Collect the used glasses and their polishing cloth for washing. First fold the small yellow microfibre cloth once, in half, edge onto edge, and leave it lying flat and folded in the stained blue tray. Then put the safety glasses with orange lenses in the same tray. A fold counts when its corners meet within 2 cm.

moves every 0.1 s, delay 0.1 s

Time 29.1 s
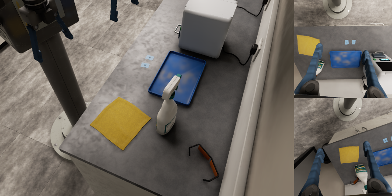C554 R422643403500600500556500583124e366592343 L480642457500600500556500583124e515611525

hold
R502503495501503501500 L499503494500499500500
R506507487503508502500 L497508485500497500500e501499487
R513513475507516504500 L494516470500494500500e502501472
R519519464511523505500 L491523456500491500500
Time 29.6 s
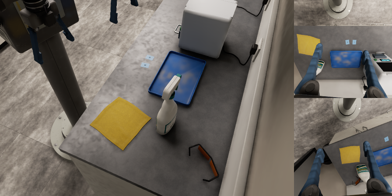C554 R423644401498600502561500580124e366593342 L479643455500600500554500584124e515611524

R523523456514529505500 L490527445500488500500
R525525453516532504500 L490528438500486500492
R525525453517534503500 L492526434499484500500
R525525454518535501479 L494523432499482500477
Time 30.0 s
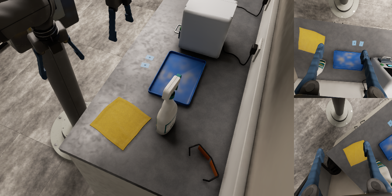C554 R431651387496598519583493555124e362603338 L477652437500600501542499591116e516613508

R525524454518535499500 L497520431499480500500e489514440
R525523455518535497460 L501517430499479500471e485513442
R526523455518535495500 L504517430499478499500e483513445
R526523455517535494476 L508519430499476499471
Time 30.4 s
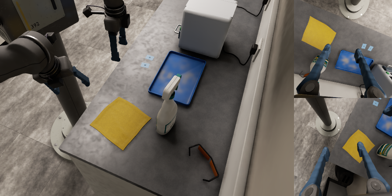C554 R440659372507592539598485516084e355616334 L476658414499600501521499598072e513617487

R526522454517535491500 L511523432499474499500
R526521454516535489477 L514528435498472499475
R527521453515535487500 L516534438498471499500
R528521452513535486480 L517539442498469499500
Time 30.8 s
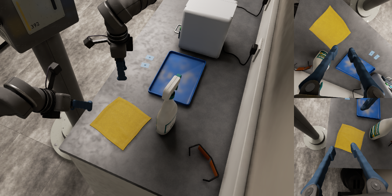C554 R448666357533581548594478474046e347629332 L480666392499600501491499600031e506621470

R529522450511535484500 L518545446499468499500
R529522449510535482500 L519549450499466499500
R529522447508535481500 L519552454499465499500
R530523445506535480500 L519554457499465499500e470525469
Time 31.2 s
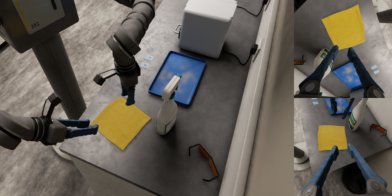C554 R458674341563567539572470437029e337640333 L486681374499600501456498590030e498629456

R532523444503534480500 L517553464499468499500e471522472
R533524445501533480500 L514549471499471498500
R533522452499529482500 L510541480498478498500
R532520461498525485500 L507531487498486499500
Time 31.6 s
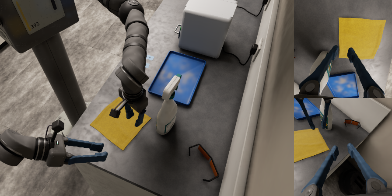C554 R469683323585550514536462415029e332651336 L491698362499600501427498568030e487636446

R528515473498518489500 L505520493
R523510485498511492500
R516505493
R509502497
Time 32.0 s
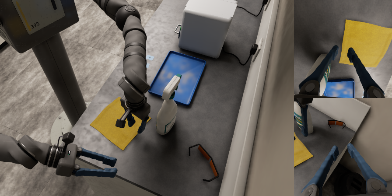C554 R477688314592540496515457411029e336658337 L492704360500600500421500562030e484641443

R504501499
hold
hold
L500503501
L500512502
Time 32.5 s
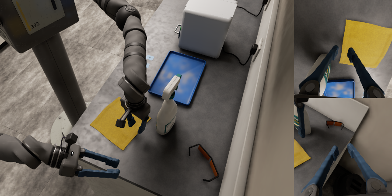C554 R479689313592539495513457411029e338659337 L492704360500600500421500562030e484641443

L500523504501499500500
L500530505
L499531504500499500500
L499527503
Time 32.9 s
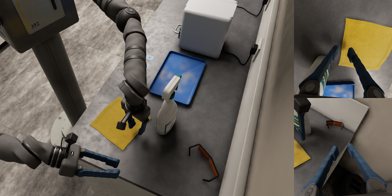C554 R479689314592539495513457411029e338659337 L492710361500600500421500561030e484644444

L500521502
L500514501
L500509500
L500508500
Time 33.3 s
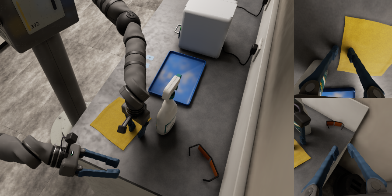C554 R479688314592539495513457411029e338659337 L492717362500600500421500561030e484648445

L500506500
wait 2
L500506501500500499492
L500505501
L500504501500500499485
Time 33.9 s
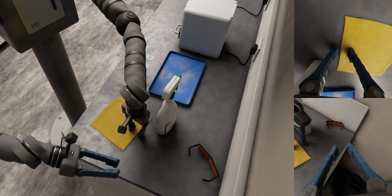C554 R479688314592539495513457411029e338659337 L492717362499600500421499561030e483648444

L499504501
L499504501500500499481
L500503501
L500502501500500500495
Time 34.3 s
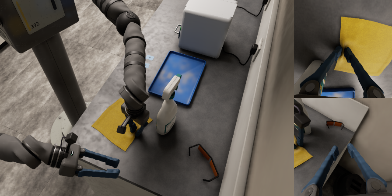C554 R479689314592539495513457411029e338659337 L492717362500600500421500561007e484648445

L500503501
L500503501
hold
L500504501
hold
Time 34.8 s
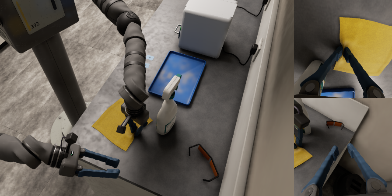C554 R479689314592539495513457411029e338659337 L491717362500600500421500561003e484648445

hold
L499493502497500496500
L496485504494500492500e522493518
L491474508490500487500e532487527
L486467512487500484500e535477530
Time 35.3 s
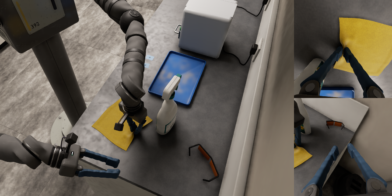C554 R479689314592539495513457411029e338659337 L491715363506600496421507561003e487648448

L479466518485500482500e533471530
L473468522484500480500e527464525
L467477527484500480500e518461517
L463487530484500480500e508460507
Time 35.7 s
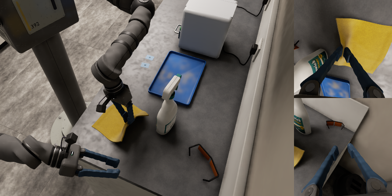C554 R479689314592539495513457411029e338659337 L484704368527594479426535557003e498640458

L462501532485500482500e498463496
L462512532487500484500e488467485
L467519528490500487500e482475479
L474522522493500490500e479484476
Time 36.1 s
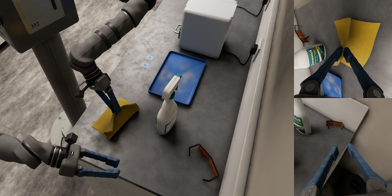C554 R479689314592539495513457411029e338659337 L471704378546581464436559549003e499627458

L482520515495500493500e480489479
L488516510497500496527e483491482
L493510505e488493489
Le494496494
